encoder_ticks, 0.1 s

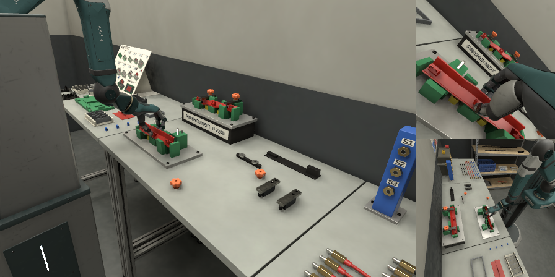R joints 97 41 138 -50 -1, 17 -456 54, -4 -25 -97, -11 -96 25, 18, tips 15 32 124, 21 64 125, 4 65 125. Torso joints 736. Base. Camera -753 70 445, 62 -66 -42, -72 -69 3
3154,2509,3616,1480,2036,18,15,32,124,21,64,125,4,65,125,736,0,0,2048

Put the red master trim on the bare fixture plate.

3154,2509,3616,1480,2037,21,15,31,124,20,65,125,4,66,125,736,0,0,2048
